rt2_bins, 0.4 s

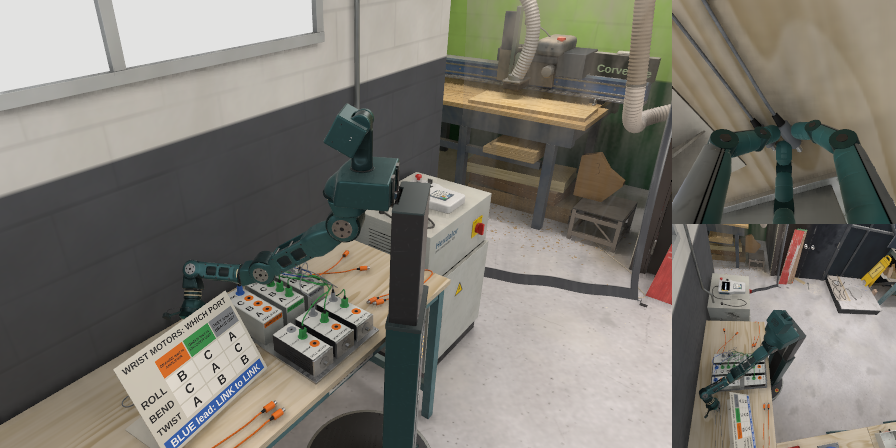R 604 80 39, 0 0 -100, 17 -99 0, 13, tips 0 -14 150, 16 9 152, -10 6 149. Base. Camera -238 1325 1252, 22 -85 -48, -97 -24 -2

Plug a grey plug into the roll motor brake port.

0 128 128 125 128 128 128 254 128 128 128 128 128 128 128 128 128 128 128 128
